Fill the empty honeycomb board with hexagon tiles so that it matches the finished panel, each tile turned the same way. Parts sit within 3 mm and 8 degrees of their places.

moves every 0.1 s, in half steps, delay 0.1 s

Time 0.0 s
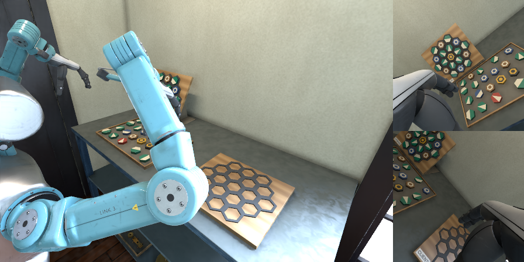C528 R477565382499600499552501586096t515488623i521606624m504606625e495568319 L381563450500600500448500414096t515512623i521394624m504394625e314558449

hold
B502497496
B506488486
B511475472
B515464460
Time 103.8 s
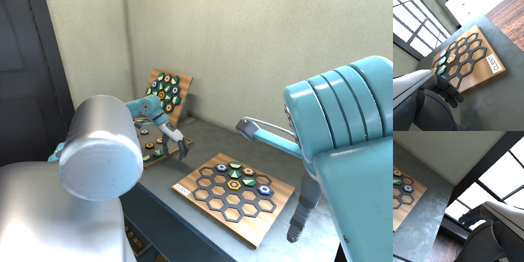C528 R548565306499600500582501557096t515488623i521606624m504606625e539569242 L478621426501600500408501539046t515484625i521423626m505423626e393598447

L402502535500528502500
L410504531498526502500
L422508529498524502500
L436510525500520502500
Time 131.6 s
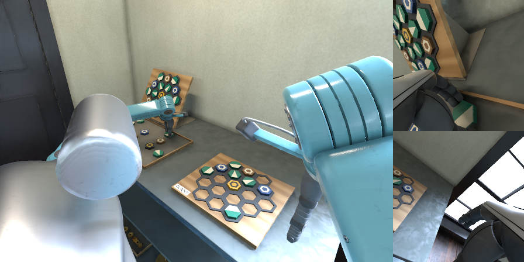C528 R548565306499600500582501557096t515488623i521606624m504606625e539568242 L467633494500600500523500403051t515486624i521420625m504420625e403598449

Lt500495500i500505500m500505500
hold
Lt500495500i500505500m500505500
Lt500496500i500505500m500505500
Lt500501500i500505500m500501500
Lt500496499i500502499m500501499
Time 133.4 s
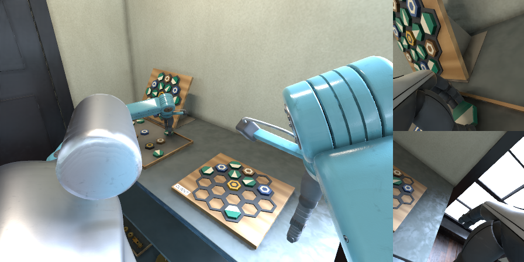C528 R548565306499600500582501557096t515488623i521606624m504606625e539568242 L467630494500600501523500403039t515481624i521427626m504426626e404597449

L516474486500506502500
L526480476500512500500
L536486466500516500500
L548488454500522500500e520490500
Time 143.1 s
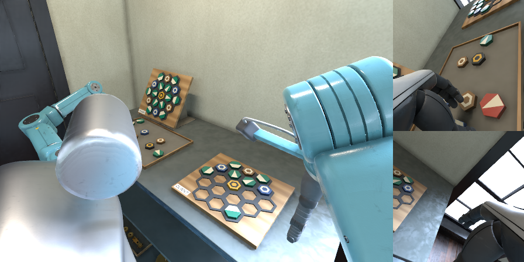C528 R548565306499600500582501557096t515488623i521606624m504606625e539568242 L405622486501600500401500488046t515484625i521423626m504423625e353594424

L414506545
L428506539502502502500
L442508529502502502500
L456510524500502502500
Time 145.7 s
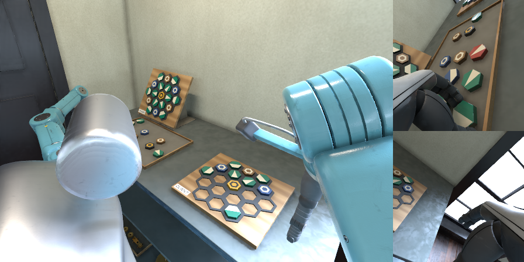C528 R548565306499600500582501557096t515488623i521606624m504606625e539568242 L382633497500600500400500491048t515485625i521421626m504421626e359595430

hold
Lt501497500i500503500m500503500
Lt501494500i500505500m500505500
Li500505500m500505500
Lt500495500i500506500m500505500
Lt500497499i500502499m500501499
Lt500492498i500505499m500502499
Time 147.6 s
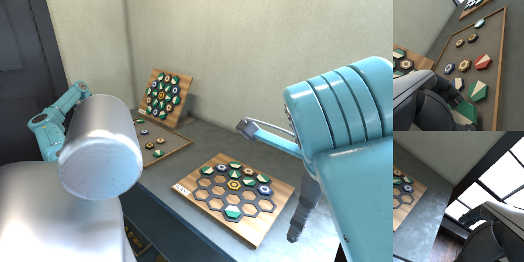C528 R548565306499600499582501557096t515488623i521606624m504606625e539569242 L386626495500600500400500491039t515480624i521426626m504426625e358595429

L578490445500496498500
L589494441
L593494437500496498500
L593492435
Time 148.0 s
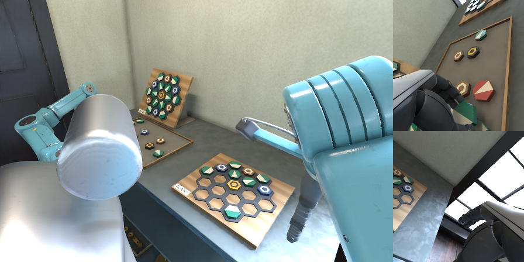C528 R548565306499600499582501557096t515488623i521606624m504606625e539568242 L403624483499600501401499488039t515480624i521426626m504426625e351595422

L591492437498496498500
L591492439e504502504
L591492437500498498500
L591492437500496498500
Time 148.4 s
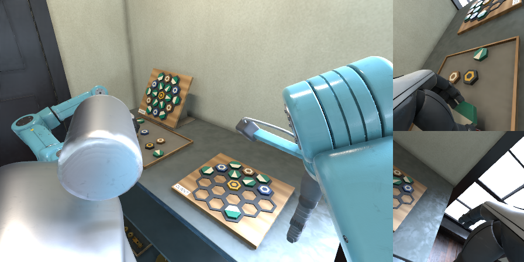C528 R548565306499600499582501557096t515488623i521606624m504606625e539569242 L422623469499600500401499486039t515480624i521426626m504426625e350594421

L589494437
L589494439498498498500
L589496439500496498500
L587496437
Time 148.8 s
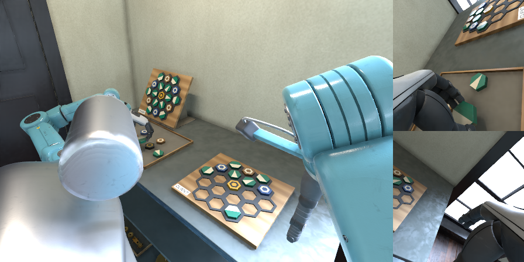C528 R548565306499600500582501557096t515488623i521606624m504606625e539569242 L442621456500600500401500483039t515480624i521426626m504426625e355593425

L589496437500498500500
L593494441498496500500
L595496441
L593498437500496498500e596510551
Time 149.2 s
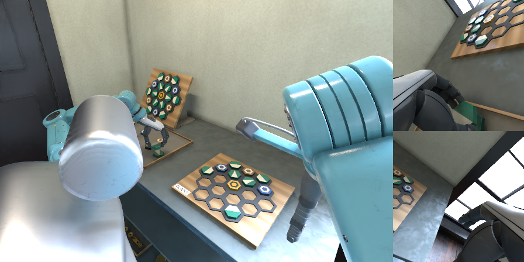C528 R548565306499600499582501557096t515488623i521606624m504606625e539569242 L459620445499600500402500481039t515480624i521426626m504426625e367595436

L593500437500496498500
L591500437500496498500e612504537
L589504437
L587500437500498500500
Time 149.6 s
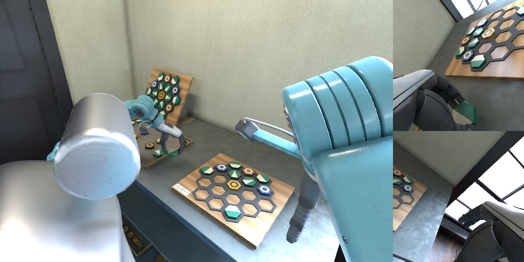C528 R548566306499600499582501557096t515488623i521606624m504606625e538568241 L481621429500600500402500478039t515480624i521426626m504426625e390597446

L587496437500496498500
L591500439500496498500
L591502439500496500500e616492487
L589500439500496500500
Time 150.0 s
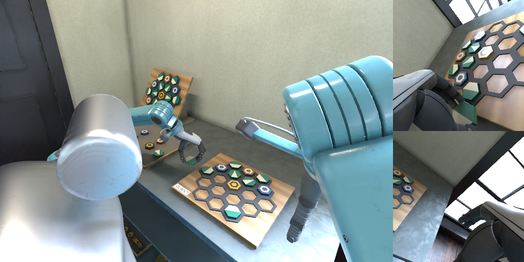C528 R548565306499600500582501557096t515488623i521606624m504606625e539568242 L498620418500600500403500476039t515480624i521426626m504426625e416598449

L591500437
L593502437500498498500
L593502437500496498500
L589500437500496498500e592486447
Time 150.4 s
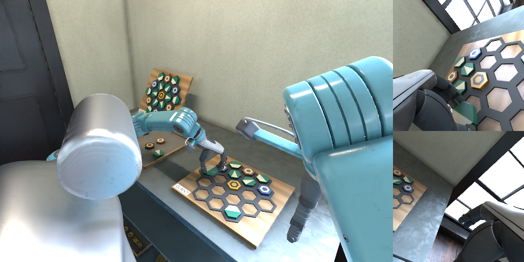C528 R548565306499600499582501557096t515488623i521606624m504606625e539568242 L520621403500600500404500473039t515480624i521426626m504426625e440596442

L589500437500496498500
L589504439
L591506439500498498500
L591506439500496498500
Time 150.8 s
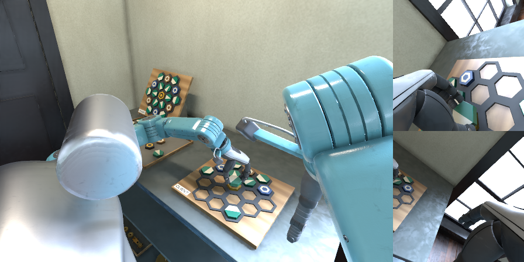C528 R548565306499600499582501557096t515488623i521606624m504606625e539568242 L540621389500600500404500470039t515480624i521426626m504426625e460594429

L583506443e561488423
L572506453500498498500
L556506464500498498500
L540508472e522490458
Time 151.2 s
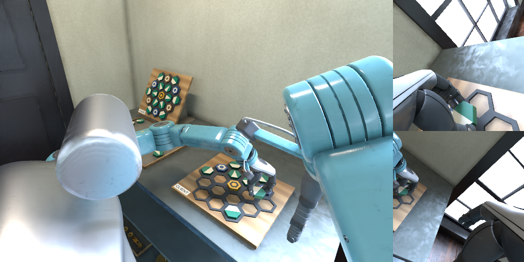C528 R548565306499600499582501557096t515488623i521606624m504606625e539568242 L555622378500600500405500468039t515480624i521426626m504426625e473592412

L526510482
L514512490e504492488
L506518498
L502518500e498496504
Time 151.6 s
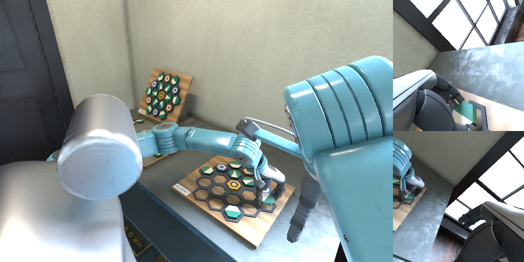C528 R548565306499600500582501557096t515488623i521606624m504606625e539568242 L561625374500600500405500468039t515480624i521426626m504426625e477590405

L500516500
L500508500e498492502
L500504500
hold
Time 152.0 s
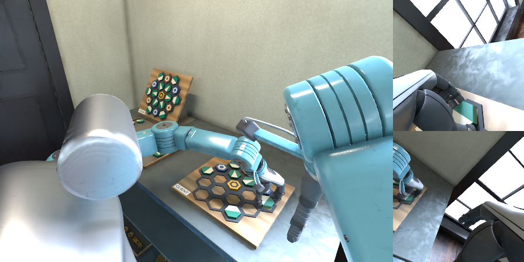C528 R548565306499600500582501557096t515488623i521606624m504606625e539568242 L561628374500600500405500468039t515480624i521426626m504426625e477589406

hold
hold
hold
L500500500500498500500
hold
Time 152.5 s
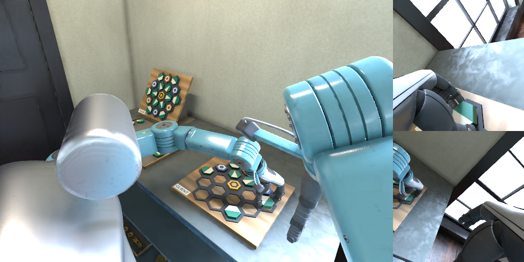C528 R548565306499600500582501557096t515488623i521606624m504606625e539568242 L561628374500600500405500468039t515480624i521426626m504426625e477589406

L500502500
L500504500
L500506502
L500504502
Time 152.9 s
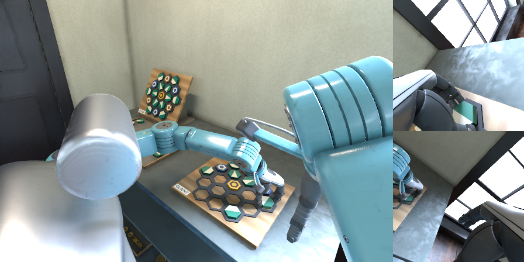C528 R548565306499600500582501557096t515488623i521606624m504606625e539568242 L561629374500600500406500467039t515480624i521426626m504426625e477589406

L500504500
hold
L500502500
hold
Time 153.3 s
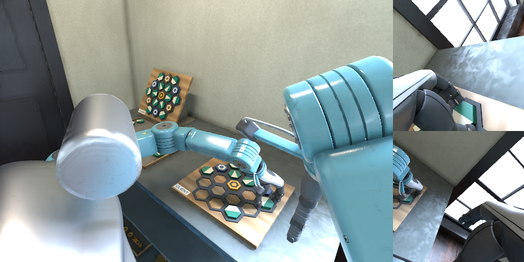C528 R548565306499600500582501557096t515488623i521606624m504606625e539568242 L562630374500600500406500467039t515480624i521426626m504426625e477590406

L498502500
Lt502487498i499509498m501504499
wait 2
Lt501494499i500505499m500502499
Lt499500500i501500500m499500500
Lt500501500i500499500m500499500
Lt500502500i500499500m500499500
Lt500502500i500499500m500498500
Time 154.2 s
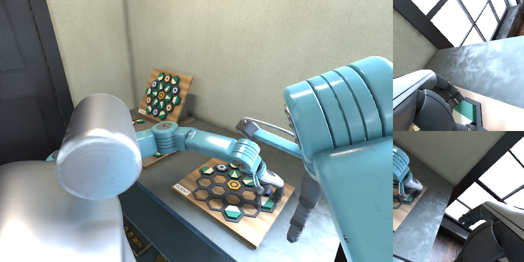C528 R548565306499600500582501557096t515488623i521606624m504606625e539568242 L561630374500600500406500467041t515481624i522424626m504424625e477590406

Lt500503500i500498500m500498500
Li500497500m500498500
Lt500502500m500499500
hold
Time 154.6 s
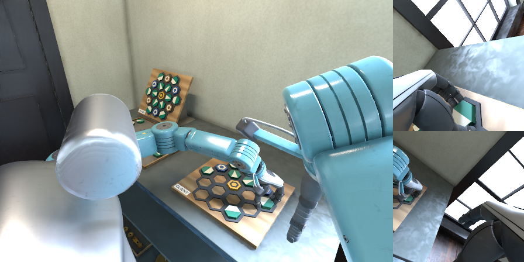C528 R548565306499600500582501557096t515488623i521606624m504606625e539568242 L561630374500600500406500467046t515483624i521422626m504422625e477590406

hold
hold
L502494500
L502488500
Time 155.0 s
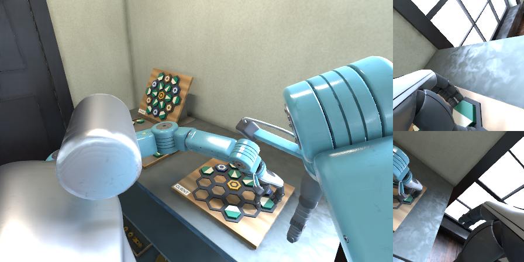C528 R548565306499600500582501557096t515488623i521606624m504606625e539568242 L561630374500600500406500467048t515484624i521421626m504421625e477590406

L500478500
L496474502i500501500e496474502
L486476510500498500500
L472482522500494500500
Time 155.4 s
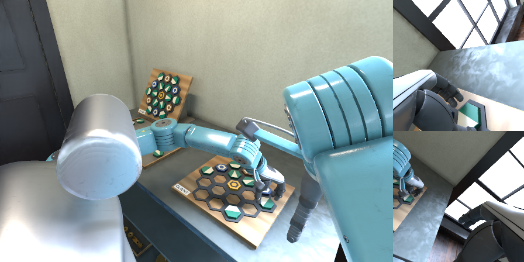C528 R548565306499600500582501557096t515488623i521606624m504606625e539568242 L561625374500600500406500467048t515484624i521421626m504421625e476587406

L456488538500492500500
L440492553500488500500
L425494563500486500500e445490572
L417492567500484502500
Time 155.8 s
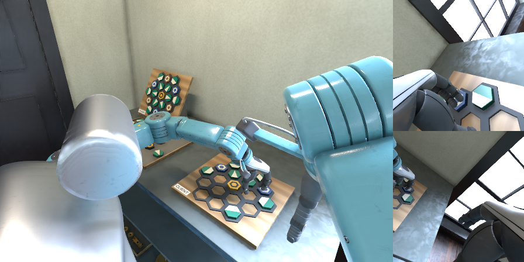C528 R548565306499600500582501557096t515488623i521606624m504606625e539568242 L550623383501600500408501460048t515484624i521422626m504421625e470585416

L411492569500484502500
L411498569500484502500
L411500573500484502500e423498561
L411498573498482502500
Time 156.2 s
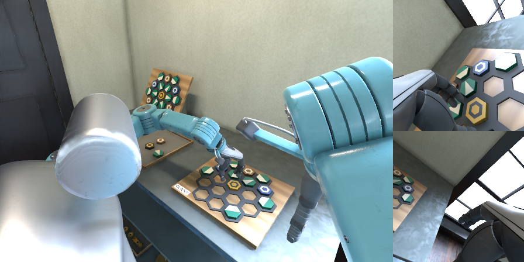C528 R548565306499600500582501557096t515488623i521606624m504606625e538568241 L531622398501600500414501450048t515484624i521422626m504421625e455584431

L411498573498482502500
L411498573500484502500
L409498573500484502500e406502537
L409500575500482502500
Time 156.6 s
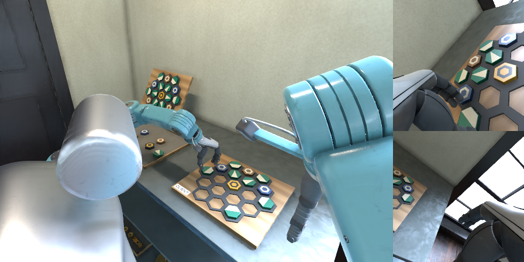C528 R548565306499600500582501557096t515488623i521606624m504606625e539568242 L512621414501600500420501439048t515484624i521422626m504421625e437585442

L413498575500482502500
L415498575500484502500
L413500573500484502500
L411502573500484502500e396512501
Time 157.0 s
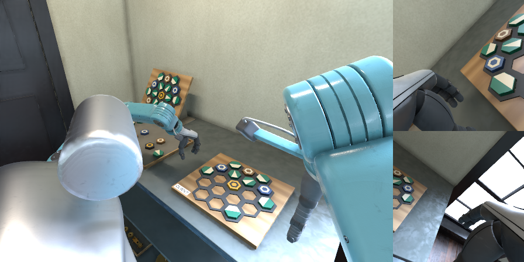C528 R548565306499600500582501557096t515488623i521606624m504606625e539569242 L493621430501600500429501430048t515484624i521422626m504421625e415588448

L411502573500484502500
L413502571500482502500
L415502569500482502500
L417502569500484500500
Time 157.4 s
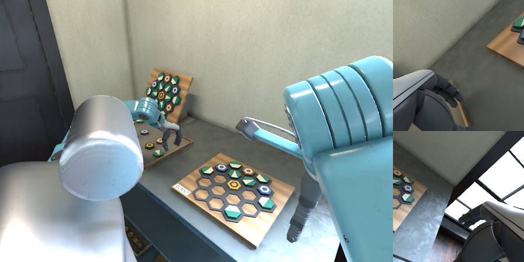C528 R548565306499600500582501557096t515488623i521606624m504606625e539569242 L474621445501600500438500421048t515484624i521422626m504421625e393591447

L417502571500484500500
L413500571502482502500
L413500571502482502500
L413500571500484500500
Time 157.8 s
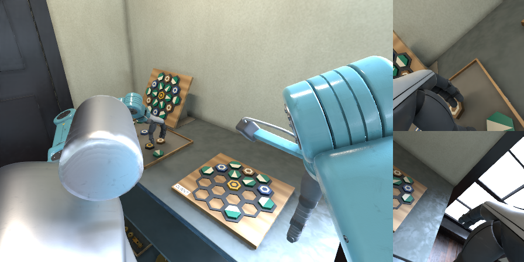C528 R548565306499600500582501557096t515488623i521606624m504606625e539569242 L456622461500600500448500414048t515484624i521422626m504421625e375596441

L413500573500484500500
L411500575500484500500
L411504575500484502500
L411506573502482500500e468512474
